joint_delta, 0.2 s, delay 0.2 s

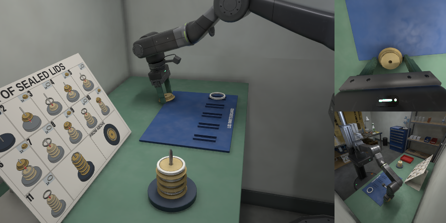R joints 9 86 22 -3 85 -10, 748 -188 780, -22 -3 -98, -4 100 -2, 79. Torso joints 490. Base. Camera 386 800 1226, 31 -84 -44, -94 -33 -4

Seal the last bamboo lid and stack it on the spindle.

R500500499500501500492 B500500500
